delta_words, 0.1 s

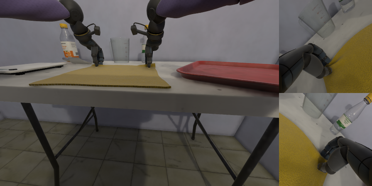R 46 58 478, 0 100 0, 4 0 100, 20, tips 17 15 105, 26 51 107, 7 51 107. L -212 57 497, -1 100 -1, -4 -1 -100, 12, tips 17 -24 106, 26 -51 107, 7 -51 107. Head 6 24. Camera 75, 0 41 91, 100 0 0

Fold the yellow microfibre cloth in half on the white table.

R left 1 down 1 near 2 close 4t500499500i500495500m500495500 L near 3 close 9t500495500i500505500m500505500
